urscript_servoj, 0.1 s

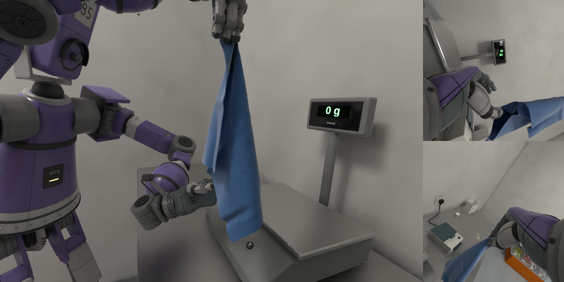R joints 151 -4 -100 44 -106 98 -109, 608 -24 1397, 23 -15 -96, 80 -54 28, 0, tips 14 41 125, 18 52 126, 3 48 125, -12 47 122. L joints 87 25 -102 99 132 99 34, 580 48 1130, 76 -42 50, -48 -88 -1, 44, tips 15 -18 124, 21 -76 126, 4 -77 125, -13 -78 122. Torso joints 475. Camera 713 -319 1290, -40 90 -17, 91 41 4
servoj([2.6286, -0.0724, -1.7392, 0.7615, -1.8535, 1.7183, -1.9023]) # right
rq_move(255) # right
set_thumb([0.014, 0.041, 0.125]) # right
set_index([0.018, 0.052, 0.126]) # right
set_middle([0.003, 0.048, 0.125]) # right
set_ring([-0.012, 0.047, 0.122]) # right
servoj([1.5139, 0.4288, -1.7862, 1.7194, 2.3099, 1.7343, 0.5886]) # left
rq_move(138) # left
set_thumb([0.015, -0.018, 0.124]) # left
set_index([0.021, -0.076, 0.126]) # left
set_middle([0.004, -0.077, 0.125]) # left
set_ring([-0.013, -0.078, 0.122]) # left
set_torso([0.475])

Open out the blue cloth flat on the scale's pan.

servoj([2.6295, -0.0730, -1.7387, 0.7599, -1.8534, 1.7182, -1.9031]) # right
set_thumb([0.018, 0.064, 0.115]) # right
set_index([0.020, 0.035, 0.119]) # right
set_middle([0.005, 0.042, 0.122]) # right
set_ring([-0.012, 0.048, 0.122]) # right
servoj([1.4454, 0.3072, -1.6923, 1.5319, 2.2386, 1.7464, 0.5935]) # left
rq_move(136) # left
set_thumb([0.015, -0.017, 0.124]) # left
set_ring([-0.013, -0.077, 0.122]) # left
